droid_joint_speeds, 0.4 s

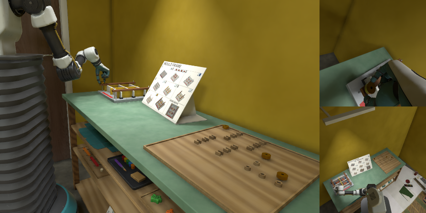R joints 14 15 95 -6 -77 33, 508 -364 875, -1 -1 -100, 84 -55 0, 20, tips 15 23 124, 15 71 125, 7 44 74, -10 40 66, -22 39 59. Torso joints 395. Base. Camera -1021 -608 1126, 96 -11 -27, -10 -99 5

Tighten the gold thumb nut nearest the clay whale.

[0.02, 0.60, -0.07, 1.80, 0.21, -1.94, 0.79, 0.000, 0.000, 0.000, 0.000, 0.000, 0.000, 0.000, 0.000, 0.000, 0.000, 0.000, 0.000, 0.000, 0.000, 0.000, 0.000, 0.000, 0.000, 0.000]
